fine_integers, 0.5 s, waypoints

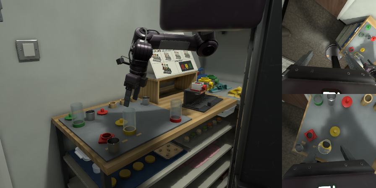R 328 -209 150, 25 -1 -97, -4 -100 0, 77. L 519 202 458, 0 0 -100, 0 -100 0, 110. Base. Camera 27 487 411, 33 -90 -30, -94 -34 -1
32771,-20892,15047,31093,-543,3933,7711,51948,20222,45785,-31404,0,-1,11000,0,0,0

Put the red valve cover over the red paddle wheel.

38247,-11471,9031,31133,5387,3832,7711,51984,20310,45760,-31417,0,22,11000,8,9,5
